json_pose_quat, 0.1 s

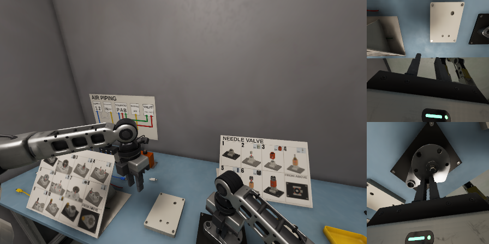R 423 68 70, 0 0 -100, -29 -96 0, 9. L 328 357 213, 0 0 -100, 0 -100 0, 35. Base. Camera 121 46 563, 82 47 -33, 49 -87 0
{"right": {"position": [0.423, 0.068, 0.070], "rotation": [0.001, 0.989, -0.148, -0.001], "gripper": 0.009}, "left": {"position": [0.328, 0.357, 0.213], "rotation": [0.002, 1.000, 0.000, 0.001], "gripper": 0.035}, "base": [0.000, 0.000, 0.000]}

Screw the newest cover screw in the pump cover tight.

{"right": {"position": [0.424, 0.068, 0.071], "rotation": [0.001, 0.924, -0.383, -0.001], "gripper": 0.000}}
